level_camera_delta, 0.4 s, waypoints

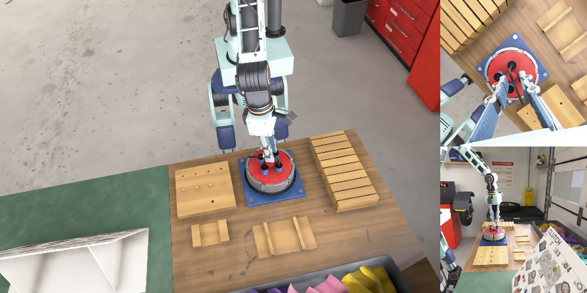R 53 742 562, 12 99 -4, -29 0 -96, 26. Base. Camera 903, -10 77 62, 99 13 0

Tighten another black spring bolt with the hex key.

R500514498500491500500 B500500500
